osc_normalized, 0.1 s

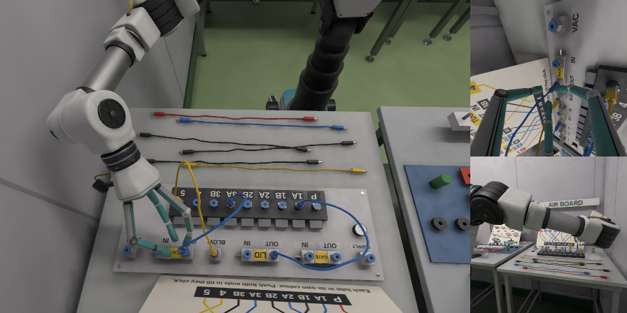R 694 -512 99, 59 30 -75, -72 61 -33, 31, tips 0 -22 200, 19 11 200, -19 11 199. Base. Camera 762 -381 654, -43 0 -90, 3 100 -1

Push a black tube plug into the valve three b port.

[-0.008, -0.010, 0.008, 0.005, -0.002, -0.009, 0.64, 0.000, 0.000, 0.000, 0.000, 0.000, 0.000, 0.000, 0.000, 0.000, 0.000, 0.000, 0.000]
